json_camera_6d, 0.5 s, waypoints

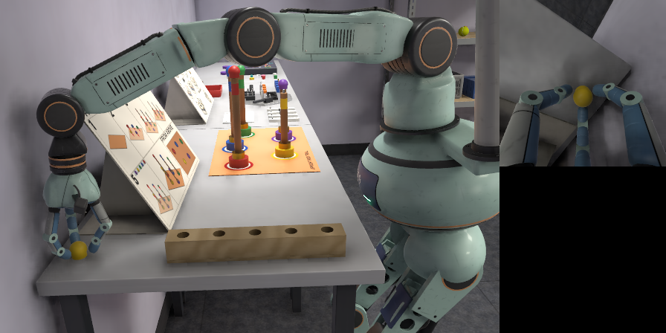R -319 147 814, -2 95 32, -100 -1 -1, 37, tips 0 -26 147, 23 13 147, -23 13 147. Base. Camera 433, -4 -93 -35
{"arm": {"position": [-0.319, 0.147, 0.814], "rotation": [0.009, 0.324, -0.946, -1.000, -0.015, -0.014], "gripper": 0.037, "thumb": [0.000, -0.026, 0.147], "index": [0.023, 0.013, 0.147], "middle": [-0.023, 0.013, 0.147]}, "base": [0.000, 0.000, 0.000]}

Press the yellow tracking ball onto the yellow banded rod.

{"arm": {"position": [-0.319, 0.147, 0.814], "rotation": [0.009, 0.324, -0.946, -1.000, -0.015, -0.014], "gripper": 0.009, "thumb": [0.000, -0.001, 0.136], "index": [-0.008, -0.005, 0.129], "middle": [0.007, -0.004, 0.129]}, "base": [0.000, 0.000, 0.000]}
